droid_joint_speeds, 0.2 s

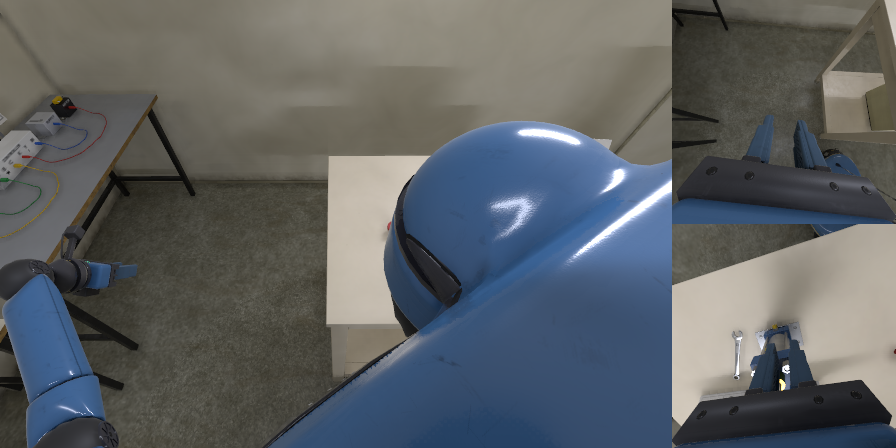R joints 96 31 76 0 -108 -44, 21 -746 170, 0 0 -100, 79 61 0, 18. L joints -10 40 60 26 -77 132, 723 9 207, 31 -48 -82, -84 -54 0, 30. Torso joints 842. Base. Head -48 52. Camera 81 -56 876, 41 -46 -79, -74 -67 0

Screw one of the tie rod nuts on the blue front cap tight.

[0.03, 0.15, -0.25, 0.01, 0.10, -2.23, 0.81, 0.00, 0.00, -0.01, 0.00, 0.00, 0.00, 0.68, 0.000, 0.000, 0.000, 0.00, 0.00, 0.00]
